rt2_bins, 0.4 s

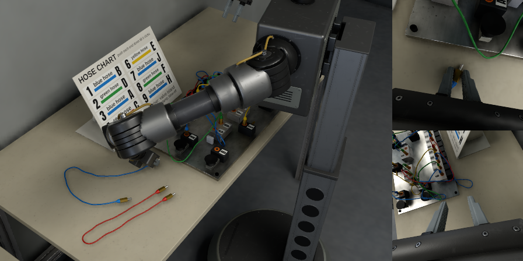R 383 -440 245, 20 54 -82, 94 -35 0, 40. L 435 222 17, -17 -55 -82, -96 29 1, 18. Base. Camera -115 1291 1232, 26 -70 -67, -93 -36 1

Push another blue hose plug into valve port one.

0 128 128 128 128 128 128 161 129 129 128 63 147 125 212 128 128 128
